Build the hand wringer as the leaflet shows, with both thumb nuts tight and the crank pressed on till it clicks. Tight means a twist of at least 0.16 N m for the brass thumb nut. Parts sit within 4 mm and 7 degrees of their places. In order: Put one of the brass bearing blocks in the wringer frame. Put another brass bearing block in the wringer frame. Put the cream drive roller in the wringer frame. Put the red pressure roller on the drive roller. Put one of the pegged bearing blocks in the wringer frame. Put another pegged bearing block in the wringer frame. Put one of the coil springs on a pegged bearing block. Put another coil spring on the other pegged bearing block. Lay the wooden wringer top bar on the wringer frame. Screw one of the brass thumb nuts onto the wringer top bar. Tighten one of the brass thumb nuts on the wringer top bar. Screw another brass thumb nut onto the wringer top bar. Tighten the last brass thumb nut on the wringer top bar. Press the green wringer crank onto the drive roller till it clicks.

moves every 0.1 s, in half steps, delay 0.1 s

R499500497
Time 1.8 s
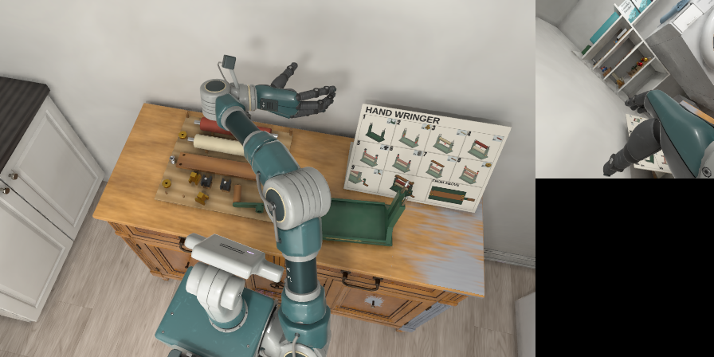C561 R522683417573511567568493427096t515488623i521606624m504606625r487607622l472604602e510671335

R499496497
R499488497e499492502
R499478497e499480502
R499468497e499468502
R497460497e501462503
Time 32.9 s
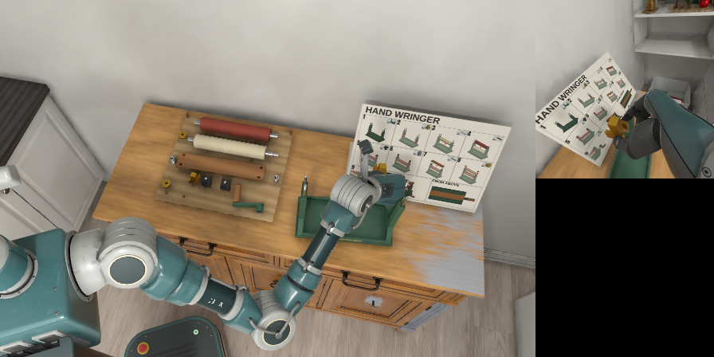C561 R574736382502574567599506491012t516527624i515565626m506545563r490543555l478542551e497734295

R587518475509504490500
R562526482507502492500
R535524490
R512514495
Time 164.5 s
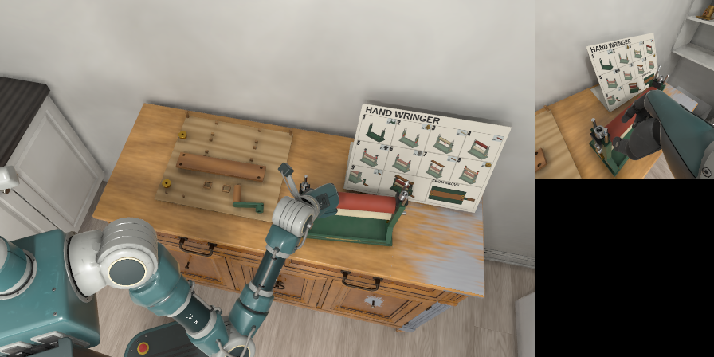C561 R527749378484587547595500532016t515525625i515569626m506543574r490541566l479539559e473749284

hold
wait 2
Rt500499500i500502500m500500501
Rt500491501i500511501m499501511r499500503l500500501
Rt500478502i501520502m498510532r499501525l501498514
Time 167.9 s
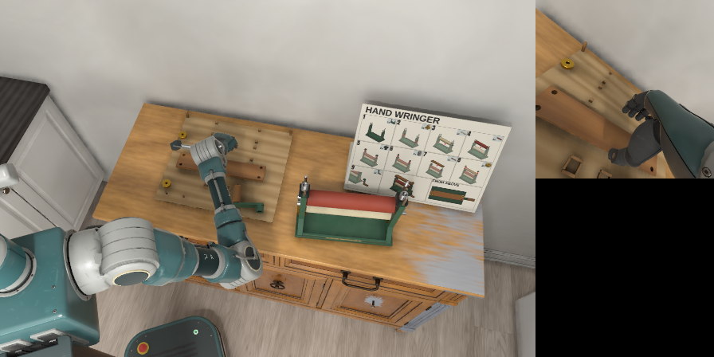C561 R455793433500600500520500598065t515507624i521587625m504587625r487588622l472590609e477751329

R497504497500498500500
hold
hold
hold
hold
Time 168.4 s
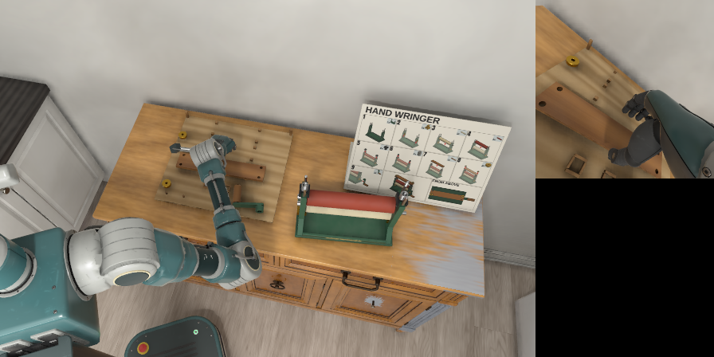C561 R455794433499600500519500598065t515507624i521587625m504587625r487588622l472590609e476751329

hold
R499498496
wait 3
R499512497
R499528496
R499542496
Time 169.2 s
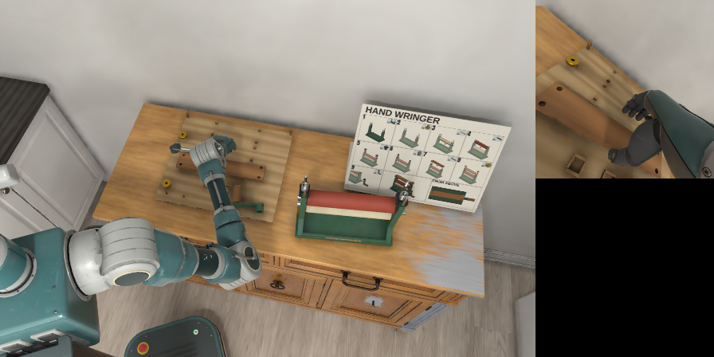C561 R455795433499600500519500598065t515507624i521587625m504587625r487588622l472590609e476751329

R499544496501502498500
R499538497
R499528497
hold
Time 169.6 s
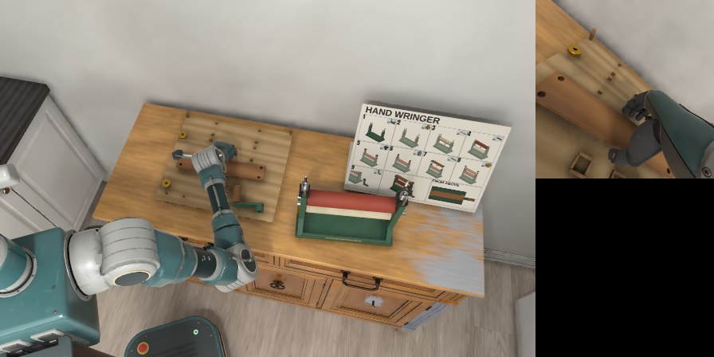C561 R455804433500600500520500598065t515507624i521587625m504587625r487588622l472590609e474753328

R499504497
hold
hold
Rt500506500i500495500m500495500r500495500l500496500
hold
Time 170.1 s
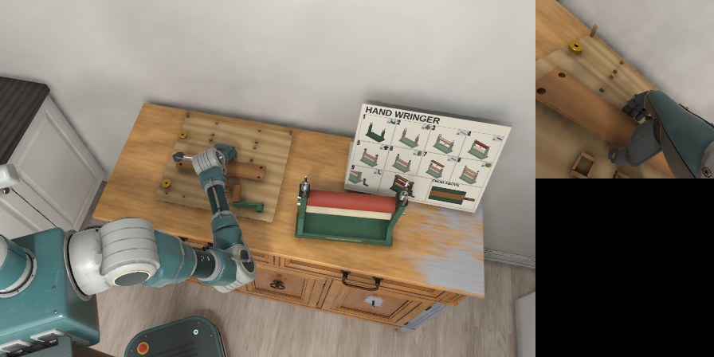C561 R455805433500600500520500598063t515508624i521586625m504586625r487587622l472589609e473753328

Ri500495500m500495500r500495500l500496500
Rt500504500i500495500m500495500r500495500l500495500
Rt500504500i500495500m500495500r500495500l500495500
Rt500501500i500499500m500500499r500495500l500494500
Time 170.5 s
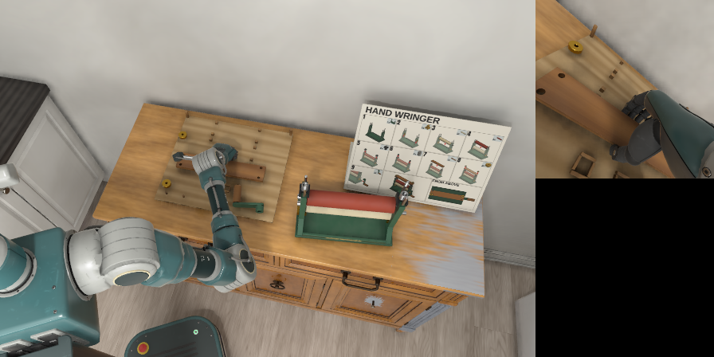C561 R455805433500600500520500598053t515512624i521580625m504580626r487580622l472581609e473753328

Rt500511499i500496499m500499499r500499500
Rt501521497i500492499m500496499r500498500
Rt502528495i500488499m500494499r500497499
Rt501525495m500493499
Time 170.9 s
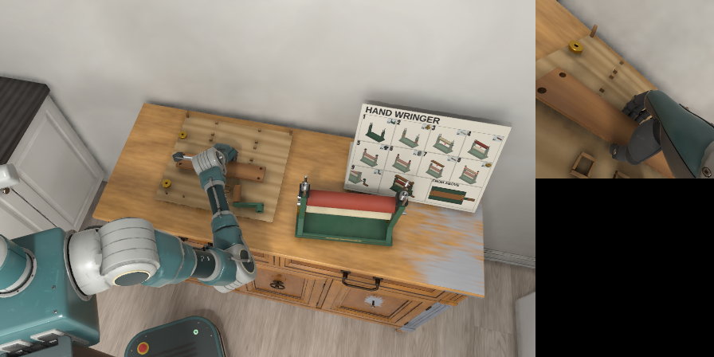C561 R455805433500600500520500598051t516515624i521581625m504581625r487580622l472578609e473753328

Rt501526495i500485498m500491499l500498500
R499496497
R499492497
R501482498
R501468498499502502500
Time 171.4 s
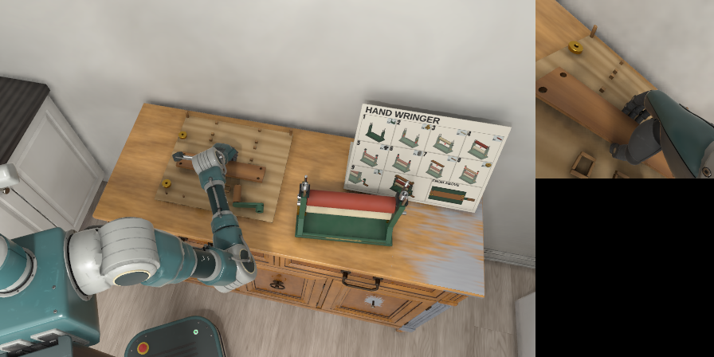C561 R455804433500600500520500598050t516515624i521580625m504580625r487580621l472576609e474753328

R516450496497504503500
R537432495490510505500
R566422491486514506500
R581418487484514505500
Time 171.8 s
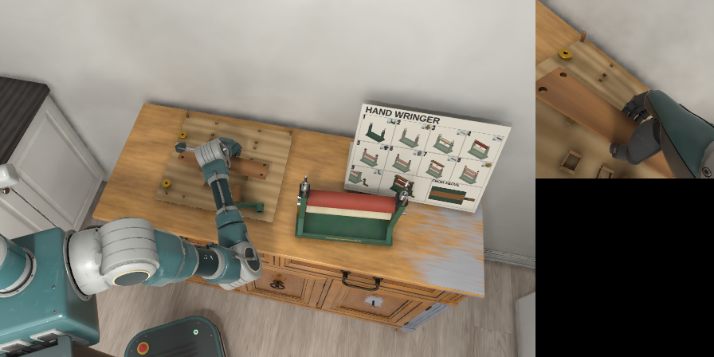C561 R462792432497600495525506597050t516515624i521580625m504580625r487580621l472576609e479749330

R589422482486514506500
R593424478486512506500
R592426474488510505500t500526494
R593426470491508503500
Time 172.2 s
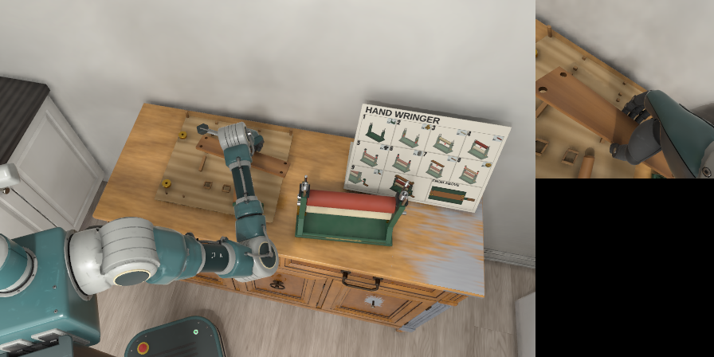C561 R480777428492599486533516593050t516515624i521580625m504580625r487580621l472576609e489742330

R592430466491508503500
R593430462
R592432459495502503500
R591434455
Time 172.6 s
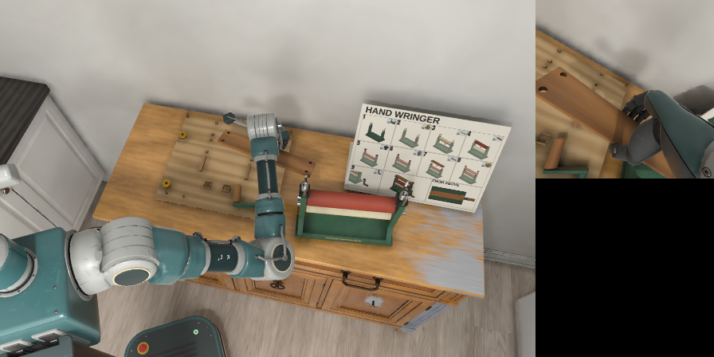C561 R499764420489598482536521591050t516515624i521580625m504580625r487580621l472576609e497735327

R590436452
R589436450501496498500
R588438446503494499500
R589440442505492497500t499526495i499485498m501491498r501496500
